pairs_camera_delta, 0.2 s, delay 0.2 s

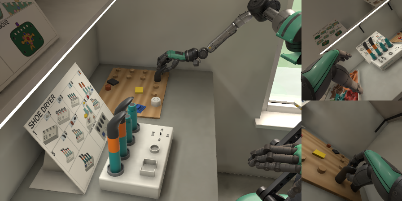R 58 -164 1596, -60 62 51, -79 -57 -22, 17, tips 15 30 124, 24 62 126, 6 62 125, -10 40 63, -21 39 57. L 266 159 671, -56 52 64, 71 70 6, 96, tips 15 12 123, 21 -106 124, 4 -106 125, -13 -107 122, -28 -104 102. Base. Camera 806, 1 -84 -54

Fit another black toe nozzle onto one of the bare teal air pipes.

R: position x=+0 y=-7 z=-4 grip=-15 thumb thumb_x=+2 thumb_y=+21 thumb_z=-7 index index_x=-2 index_y=-12 index_z=-4 middle middle_x=+0 middle_y=-10 middle_z=-4 ring ring_x=+0 ring_y=+1 ring_z=-5 little little_x=+0 little_y=+0 little_z=-4 | L: position x=+0 y=+0 z=+0 | base forward=+0 left=+0 turn_left=+0.0
